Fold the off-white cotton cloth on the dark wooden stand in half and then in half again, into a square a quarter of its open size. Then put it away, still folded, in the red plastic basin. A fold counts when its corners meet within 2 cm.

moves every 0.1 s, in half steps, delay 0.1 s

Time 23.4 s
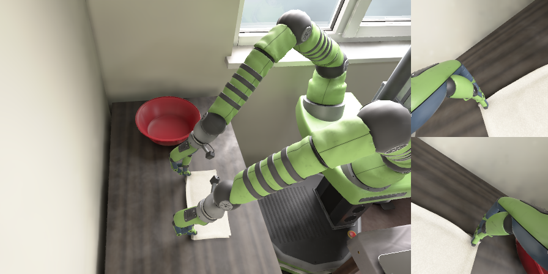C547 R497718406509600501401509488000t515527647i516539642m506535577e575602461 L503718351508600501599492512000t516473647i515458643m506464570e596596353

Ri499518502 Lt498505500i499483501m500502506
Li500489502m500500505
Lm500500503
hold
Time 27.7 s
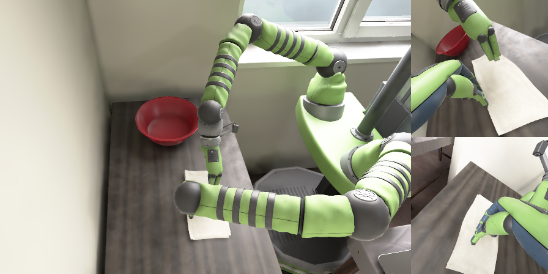C547 R521710395499600508511508401004t517528646i515559644m506534582e548624500 L503711365501600493511493401005t517473646i515441644m506466582e593634325

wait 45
Lt498506499
hold
hold
R505500491t499492499i500502500 L503500512t499507499i500498500
R511504469500498500500 L501504534500498500500
R516508450i500502500 L502508556
R519510442500496500500 L502512566500496500500
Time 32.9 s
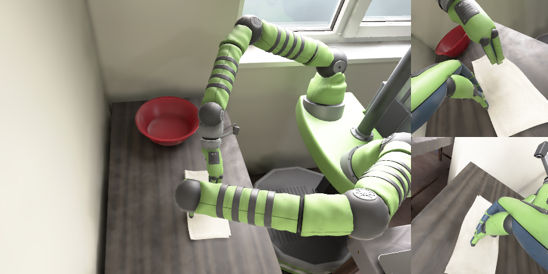C547 R522711391499600508512508401008t517525647i515561644m506534582e548625496 L503711369501600493512493401008t517476647i515439644m506466582e592634326

R519512447 L502514562t499504498
R515514459 L503514549
R511518474 L502516532
R505520487 L502520516
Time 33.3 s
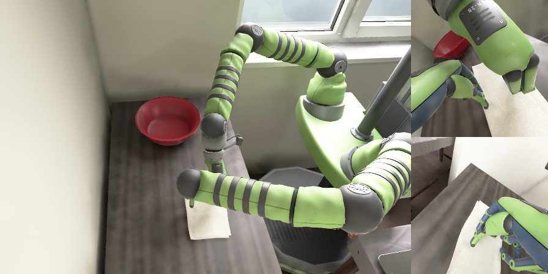C547 R524714383499600509513509401008t517524647i515561644m506534582e548628489 L503714378501600493513492401006t517474646i515439644m506466582e590634329

R503522497 L501522508
R500522500 L502522504
R501518502m500500501 L501518502
R501514502 L503512501
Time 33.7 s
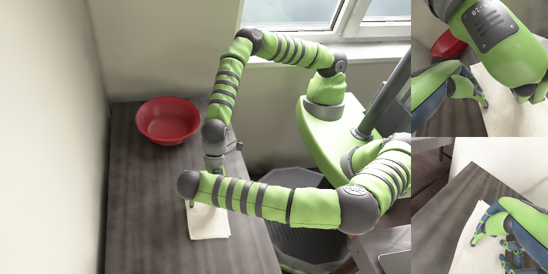C547 R525718382499600508513508401008t517524647i515561644m506534582e548630487 L503718379501600493513493401006t517474646i515439644m506466582e589636329

R502510504 L503508501t498506499
R502508504 L503508501t498507499i500499500
R502506504t498495499m500499500 Lt497508499
Lt497508499m500501500
Rt497494499m500500499 Lt496508499i499497500
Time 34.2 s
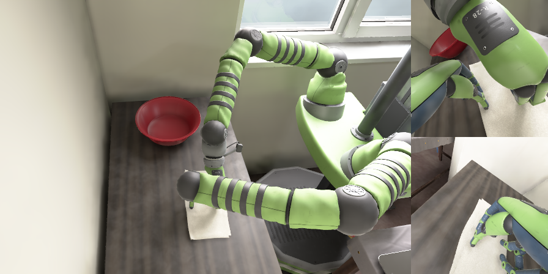C547 R525719382499600508513508401009t516523647i515561644m506534582e548630487 L503719379501600493513493401008t516476647i516441643m506467582e589636329

Rt497494499 Lt496508500i499497501m500500499
Rt497494500m501500499 Lt496508500i499496501
Rt497494500 Lt496508500
Rt498500500i499499500 Lt498502500i500499501
R501506502t499504500i500496501 Lt499498500i500503501
R503506501 L502504499t499497499
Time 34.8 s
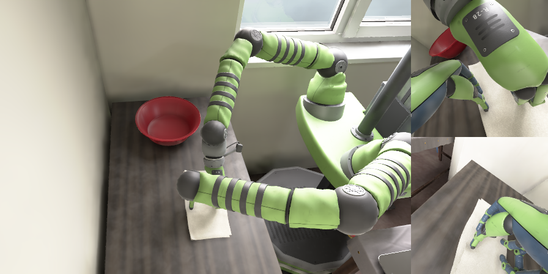C547 R525719382499600508513508401010t515521647i515560643m506533581e548630487 L503719379501600493513493401010t516478647i515440643m506467581e589636329

Rt499505500i500496500 Lt499497499i500505500
R503506501t499505500i500495500 L501504502t499496500i500505500
R503504501i500495500 L502504504t499495500i500505500
Rt499505500i500495500 Li500504500
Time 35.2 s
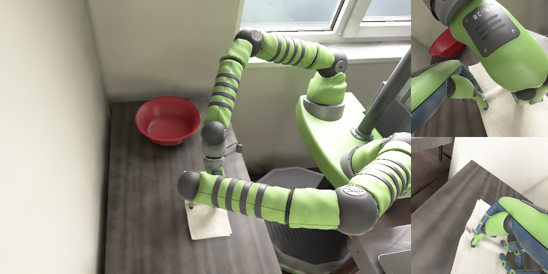C547 R525719382499600508513508401005t516524647i515555644m507534581e548630487 L503719379501600493513493401005t516476647i515445644m506466581e589636329

R504504500i500495500 L502504504t499495500i500504500
R504506500t499505500i500495500 L502502504i500504500
R504504500500498500500i500495500 L502504504t499495499i500504500
R503504501i500495500 Li500505500
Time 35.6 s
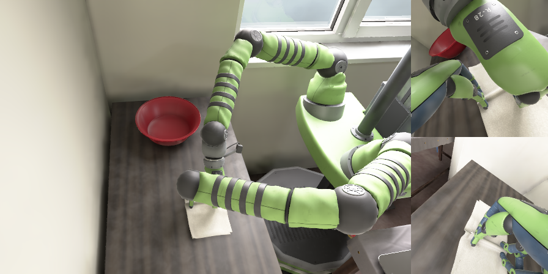C547 R525719381499600508513508401001t516526647i515549644m507534581e548630486 L503719380501600493513492401001t516474646i515450644m506466581e589636329

Ri500494500 Lt499500500i500505500
Rt499500500i500494500 Lt499496500i500504498
Rt499504500i500496498 Lt499488500i501510495m501501497
Rt500513500i502490495m500500497 Lt500480499i502516492m501500496
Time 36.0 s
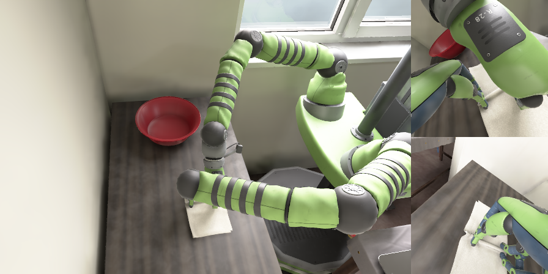C547 R525719381499600508514508401000t516526646i515543645m507534581e548631486 L503719380501600493513493401000t516474646i515452644m506466581e588636329

Rt500521499i503485491m500500496 Lt500478498i502517492
Rt500522498i503484491m500500496 Lm500500496
Rm500500496 Lm500500496
Rm500500496 L501502502m500500496
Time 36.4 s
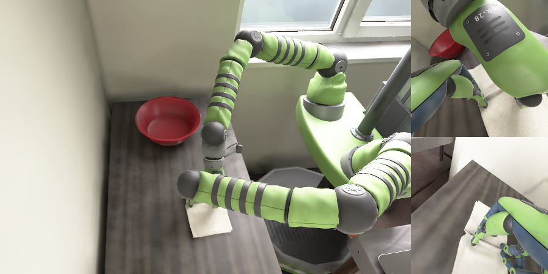C547 R525719381499600508514508401000t516528646i517542644m506535579e548631486 L503719380501600492513492401000t516472646i515456642m507466578e588636329

Ri501483491m500500496 L501500502m500500496
R505502502m500500496
Rt500520499m500500496 Lm500500496
R503500501
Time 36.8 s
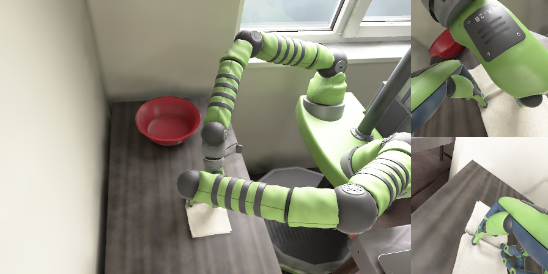C547 R525719381499600508514508401000t515528646i515543644m506535577e548631486 L503719380501600492513492401000t516472646i515455642m506465577e588636329

hold
Rm501500496 L503500501m500500496
hold
Li503514493
Lt501480498
hold
Lm501500496
R503492501 L503492501
R504472498 L502472499500498500500m500500496
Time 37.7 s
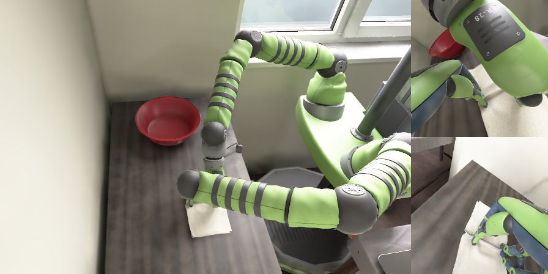C547 R525719381499600508514508401000t515528646i515543644m506535576e548631486 L503719380501600493513492401000t516471646i516455642m507465575e589636329

R505450496 L502448495m500500496
R503432492 L503430492
R504420488 L504420488498500501500m501500496
R506414482 L504414483
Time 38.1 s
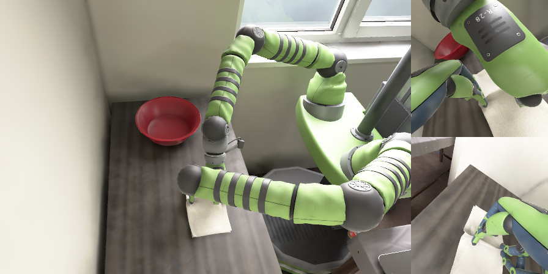C547 R525709380499600508514508401000t515528646i515543644m506535576e549626486 L503709378501600492514492401000t516470646i516455643m506465574e591630329

R505406476 L503406477
R505400472 L505400472m500500496
R508402468 L505402470
R508412473 L505416472
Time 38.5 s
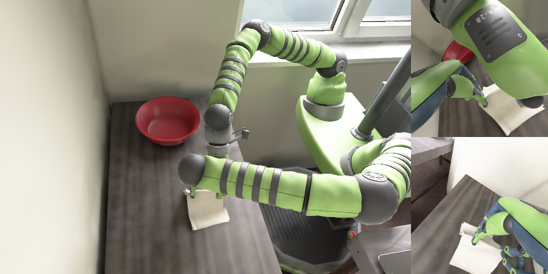C547 R526693375499600508514508401000t515528646i515543644m506535576e553620483 L504693374501600492514492401000t516470646i516454643m506465573e594622329

R507434480 L504436479m500500496e507486501
R502462490 L504462490
hold
Lm501500496
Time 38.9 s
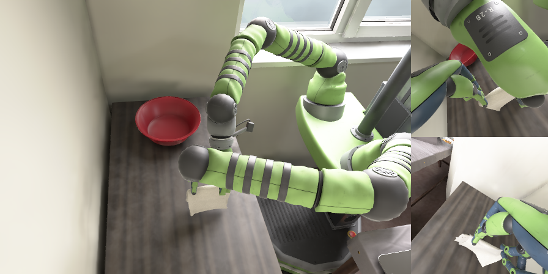C547 R526685372499600508514508401000t515528646i515543644m506535576e555617480 L504685371501600492514492401000t516470646i516454643m506465571e596620329

L501498502
R503498503498500501500
Lm500499496
hold
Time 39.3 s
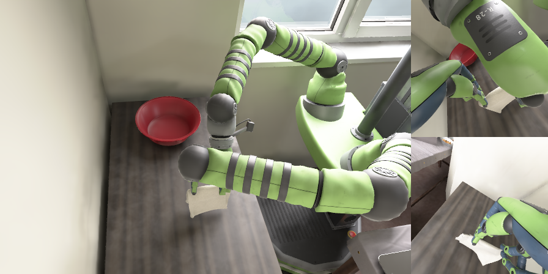C547 R526685372499600508514508401000t515528646i515543644m506535576e555617480 L504685370501600492514492401000t516470646i516454643m507465570e596620329

hold
hold
hold
hold
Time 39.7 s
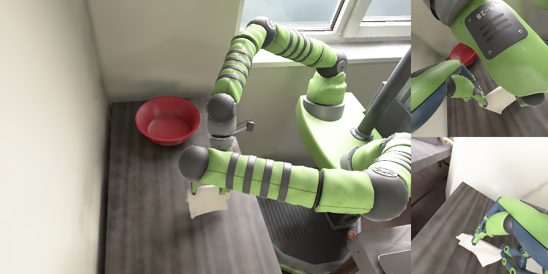C547 R526685372499600508514508401000t515528646i515543644m506535576e555617480 L504685370501600492514492401000t516470646i516454643m506464568e596620329

hold
hold
hold
hold
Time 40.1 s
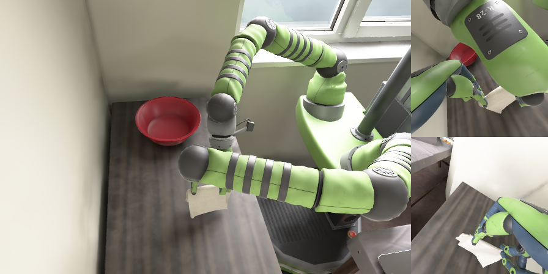C547 R526685372499600508514508401000t515528646i515543644m506535576e555617480 L504685370501600492514492401000t516470646i516454643m506464568e596620329

hold
hold
hold
hold
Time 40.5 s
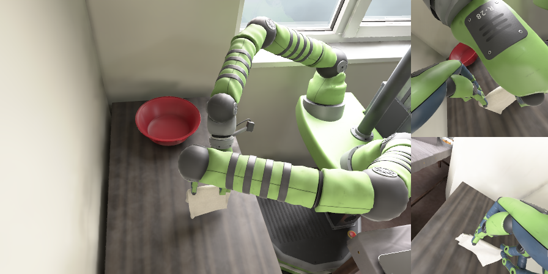C547 R526685372499600508514508401000t515528646i515543644m506535576e555617480 L504685370501600492514492401000t516470646i516454643m506464568e596620329

hold
hold
hold
hold
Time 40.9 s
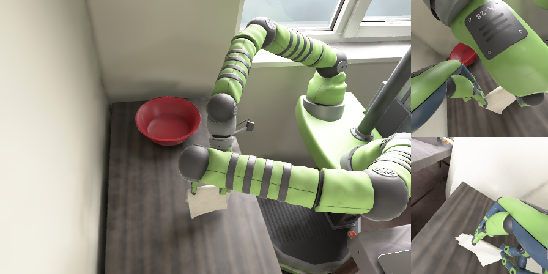C547 R526685372499600508514508401000t515528646i515543644m506535576e555617480 L504685370501600492514492401000t516470646i516454643m506464568e596620329

R500512520e489512515 L500510520
R496524536 L497524538
R493538555 L495538556
R493544561 L493544561
R495550565 L495550565
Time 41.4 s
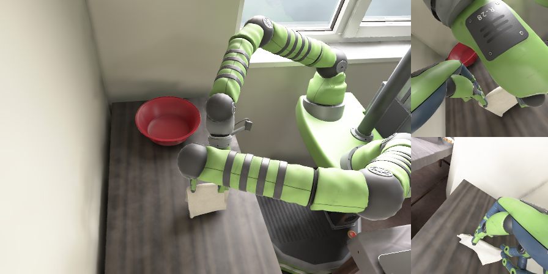C547 R525689378499600508514508401000t515528647i515543644m506535576e552618488 L503689377501600492514492401000t516470646i516454643m506464568e593622331

R494554568 L494552568
R494554568 L494554568
R494554568 L494554568t500481499
R493554566 L493554566
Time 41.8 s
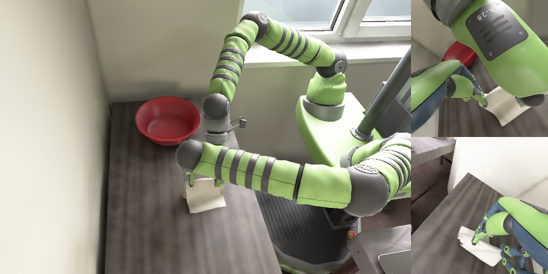C547 R524698388499600508514508401000t515528647i515543644m506535576e551619495 L502697386501600492514492401000t516470646i516454643m506464568e589624334

R492552564 L494552563
R494550559 L494550559
R495546554 L495544554
R496542554 L494544552
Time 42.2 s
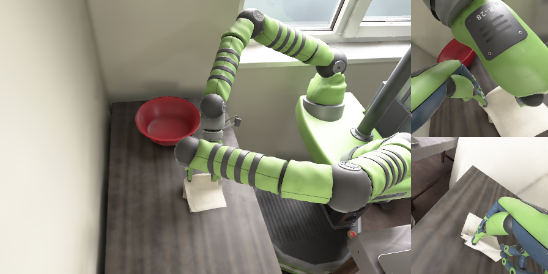C547 R522708399499600508514508401000t515528647i515543644m506535576e549621505 L500708398501600492514492401000t516470647i516454643m506464568e583629340

R496540552 L495540550
R494538548 L494538548
R496534543 L495532541
R499522529 L499522529
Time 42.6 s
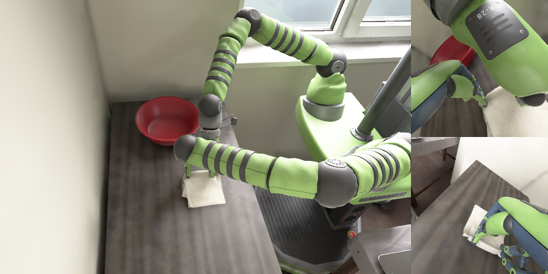C547 R521714407499600508514508401000t515528647i515543644m506535576e548623510 L499714406501600492514492401000t516470647i516454643m506464568e580632343

hold
hold
hold
hold
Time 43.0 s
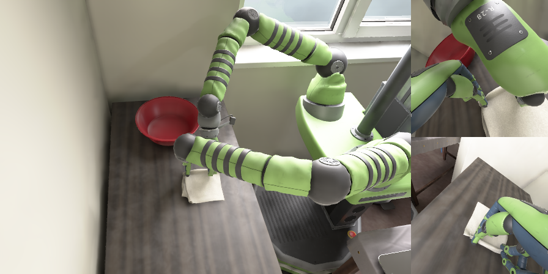C547 R521717411499600508514508401000t515528647i515543644m506535576e548624513 L499717409501600492514492401000t516470647i516454643m506464568e579633345

Rt501518499i503485492m500500497 Lt500483499i502513494m501500499
Rt500509500i501497497m500499500 Lt499493500i500503498m500502503
Rt499498500i499511499m500500502 Lt499503500i499491500m500501505
Rt499494500i498515500m500500503 Lt498507500i498488501m500501510
Rt499492500i499515501 Lt498509499i499488501m500501509
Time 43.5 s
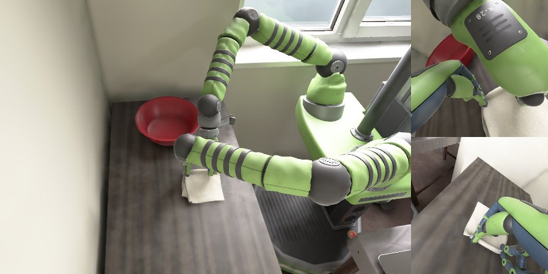C547 R521717411499600508514508401000t516529647i516548643m506535578e548624513 L499717409501600492514492401000t517470647i516449642m506466572e579633345

Rt499495500i500508501m500499502 L501498502t498506500i499494501
Ri500502500 Lm500500503
Lt499501500m500500503
L503486501i500501500
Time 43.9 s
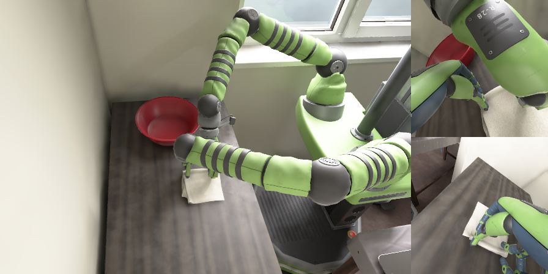C547 R521717411499600508514508401008t516523647i515560644m506534580e548624513 L499717409501600492514492401008t516477647i515440644m506467578e578633345

Rt499500500 L502464499e504492498
L505438485500498500500
L507422460500494500500
L512422430500490500500
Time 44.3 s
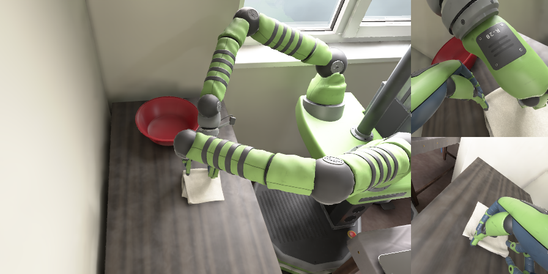C547 R521717411499600508514508401008t516523647i515560644m506534580e548624513 L499711408501600492515492401008t516477647i515441644m506467578e579631344

L514428410503486501500
R498490501 L518438397503484501500
R494474500 L523448395503482501500
R480466500 L525460405502478499500t499500499m500499503
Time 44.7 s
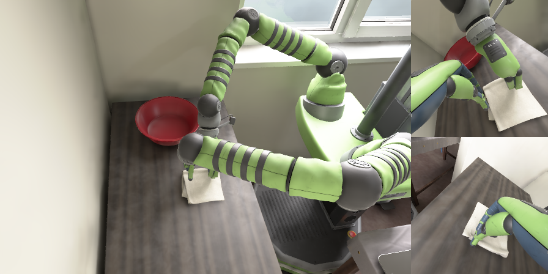C547 R521717411499600508514508401008t516523647i515560644m506534580e548624513 L501699393501600493523493403008t516477647i515441644m506467578e588624337

R461466499e493518499 L527472424503470501500
R447476498e487530490 L526482439503462501500e555468462
R447488498 L528488447503458501500m500499503
R461496499 L529490451503458501500
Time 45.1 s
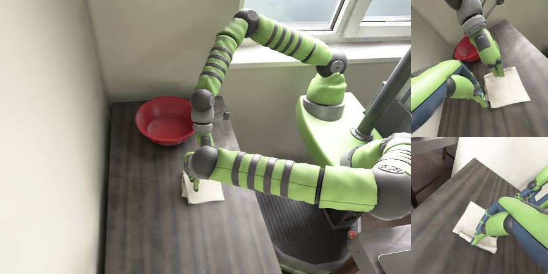C547 R514712410499600508514508401008t516523647i515560644m506534580e547625513 L505694379501600495540495409006t516475647i515441644m506467579e598617329

L531492450503458503500
R494498500t499499499m500500501 L532494452503458503500t499503499
L532494452503458503500
Rm500500502 L530494453503458503500
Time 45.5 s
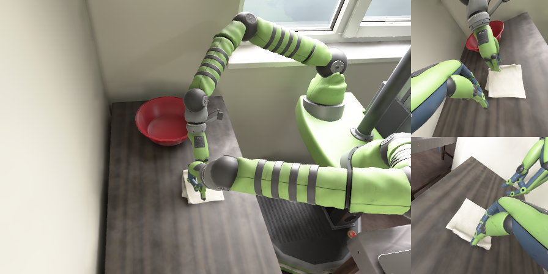C547 R510712410499600508514508401007t516524647i515560644m506534580e546628511 L511693370501600498564497424006t516474646i515441644m506466580e611608324

L530494453503460503500m500500503
L526494459503466501500
L521494467503472501500t499503498
Rt500498499 L514494481503482501500
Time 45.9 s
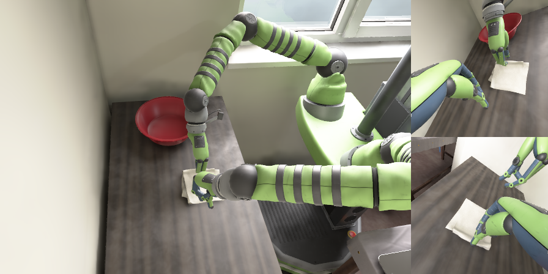C547 R510712410499600508514508401007t516525647i515560644m506534581e546628511 L515693362500600500579500439005t517474646i515441644m506467581e619601324

L509498490500490500500
hold
L503498501
hold
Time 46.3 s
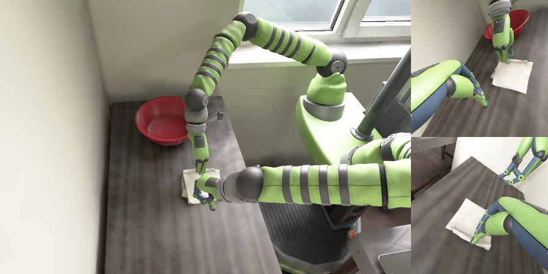C547 R510712410499600508514508401006t517526647i515560644m506534581e546628511 L516693361500600500582500443003t517471646i515441644m506466582e620599325

hold
R494500490
R481502471500496500500
R471504451
R466506445500494500500t499497498
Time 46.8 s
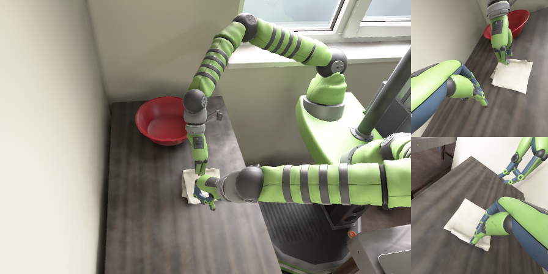C547 R509712408499600508514508401006t517526647i515560644m506534581e546629509 L516693361500600500582500443003t517471646i515441644m506466582e621599325

R470506450500494500500
R477506462
R486508478
R494510490i500499500
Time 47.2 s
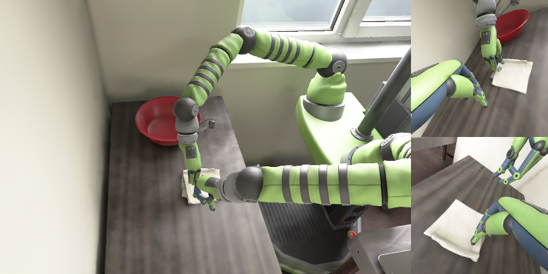C547 R503713398499600508518508402003t517528646i515560644m506534581e544636497 L516693361500600500582500442003t517471646i515441644m506466582e620599325

R497510499m500500501 Lm500500501
R501510502t498494499
R503508501
R503506501
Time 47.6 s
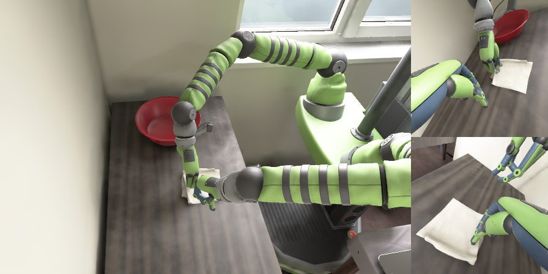C547 R502715398499600508518508402003t517528646i515559644m506534581e544637496 L516693361500600500582500442003t517471646i515441644m506466582e621599325

R503504501
R501502502
hold
hold
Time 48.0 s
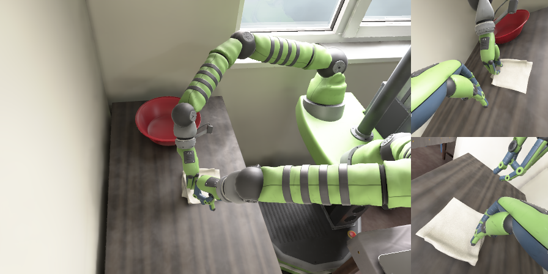C547 R502716397499600508518508402005t517527646i515559644m506534582e544638496 L516693361500600500582500443003t517471646i515441644m506466582e621599325

Lt498506499
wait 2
Lt499505499
hold
R503500503
hold
R502502504
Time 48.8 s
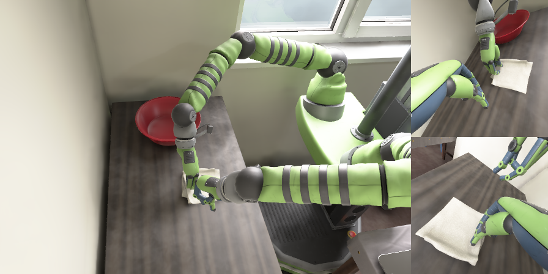C547 R502717398499600508518508402005t517527646i515559644m506534582e544638496 L516693361500600500582500442005t517473646i515441644m506467582e620599325

R501500502
R501500502
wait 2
R502498504
R499500507501504502500
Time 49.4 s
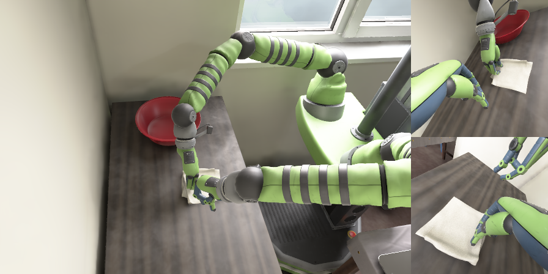C547 R502717398499600508518508402005t517527646i515559644m506534582e544638496 L516693361500600500582500442005t517473646i515441644m506467582e620599325

R496500512501508502500
R496502517500510500500
R496502521500512500500
R494502522498514501500
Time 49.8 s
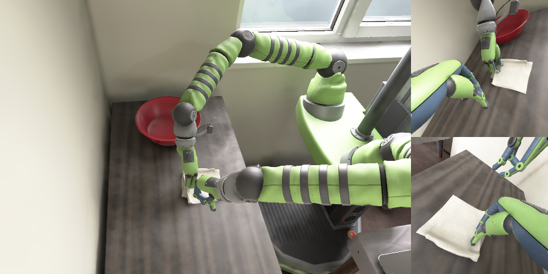C547 R501718400499600508513508401005t517527646i515559644m506534582e544637498 L516693361500600500582500442005t517473646i515441644m506467582e620599325

R494500522498514501500
R496500521500514500500m501500500
R497502519500512500500t498496500m501500499
R496502517500510500500
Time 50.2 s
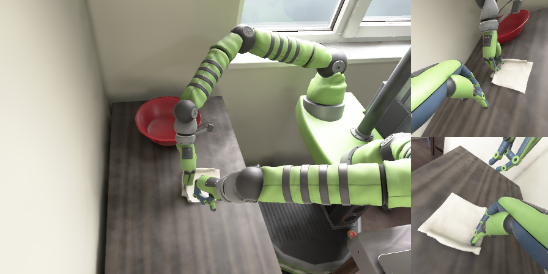C547 R500718403499600508504508400005t517526646i515559644m507534581e544634502 L516693361500600500582500442005t517473646i515441644m506467582e620599325

Rt498497500
R499500507500504500500
Rt498498500
hold
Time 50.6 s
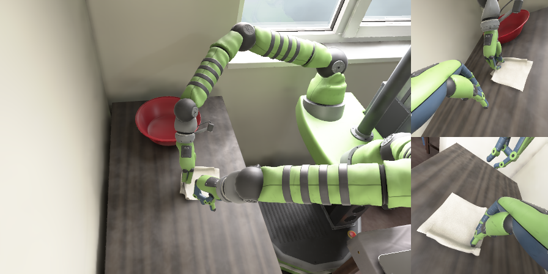C547 R500718404500600508501508400007t516524647i515559644m507533581e545633503 L516693361500600500582500442005t517473646i515441644m506467582e620599325

hold
R501486502t497492500i499506500
R501474502t497485499i500513500
R501464497500506500500t498480499i500518500
R499464492500512500500t499487499i500511500
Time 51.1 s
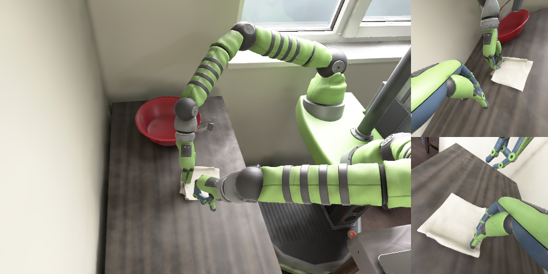C547 R500717405500600508501508400014t516519647i515565644m507532581e545633503 L516693361500600500582500442005t517473646i515441644m506467582e620599325

R495472483500520500500i500504500
R492484475500526500500m500501500
R491494469500530500500t499499500
R490498472498532501500
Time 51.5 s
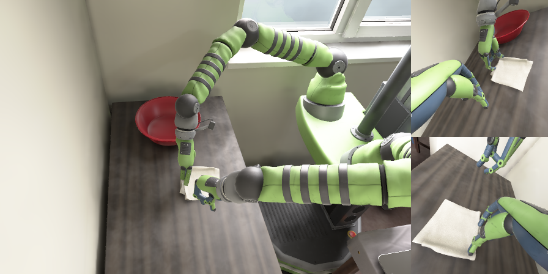C547 R499712402501600508492508401032t516507646i515575644m507533581e546628500 L516693361500600500582500442005t517473646i515441644m506467582e620599325

R494500481498522501500
hold
Lt499504498
R501498502501502502500
